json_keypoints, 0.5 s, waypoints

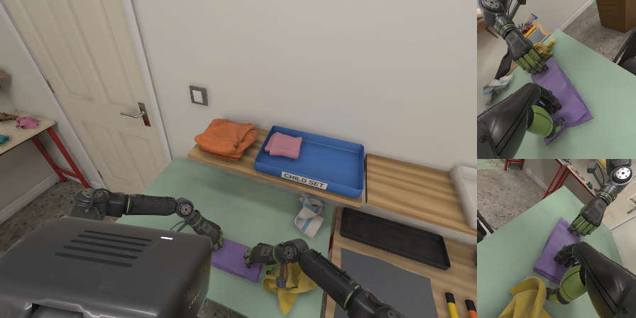R 409 -68 26, 0 1 -100, 0 100 1, 58, tips 15 10 124, 21 84 125, 4 84 125, -12 84 121, -27 86 110. L 421 144 19, 1 0 -100, 1 100 0, 16, tips 16 -33 123, 21 -64 125, 4 -64 125, -13 -60 122, -28 -62 109. Base. Camera 28 -136 923, 69 28 -67, 37 -93 0
{"right": {"points": [408.8, -69.1, 146.0, 409.0, -107.0, 25.6, 409.1, -28.7, 26.4], "thumb": [15.0, 10.3, 124.4], "index": [21.3, 83.8, 125.4], "middle": [3.9, 83.5, 125.1], "ring": [-12.4, 83.9, 121.5], "little": [-27.2, 85.5, 109.6]}, "left": {"points": [420.3, 143.5, 139.4, 421.1, 161.6, 19.4, 420.6, 125.9, 19.3], "thumb": [15.7, -33.0, 123.3], "index": [21.1, -63.6, 124.6], "middle": [3.8, -63.9, 124.8], "ring": [-12.6, -59.9, 121.6], "little": [-27.6, -61.9, 108.9]}, "base": [0.0, 0.0, 0.000]}

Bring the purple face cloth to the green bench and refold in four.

{"right": {"points": [416.3, -48.3, 154.4, 416.5, -86.2, 34.1, 416.6, -8.2, 34.8], "thumb": [14.8, 9.7, 124.4], "index": [21.2, 83.9, 125.3], "middle": [4.0, 83.7, 125.0], "ring": [-12.7, 84.2, 121.3], "little": [-27.1, 85.6, 109.6]}, "left": {"points": [420.1, 144.4, 137.1, 420.9, 164.4, 17.2, 420.3, 125.6, 17.0], "thumb": [15.6, -29.8, 124.4], "index": [21.2, -63.3, 125.0], "middle": [3.8, -63.8, 125.1], "ring": [-12.6, -59.2, 121.6], "little": [-27.6, -60.8, 108.9]}, "base": [0.0, -0.1, 0.000]}
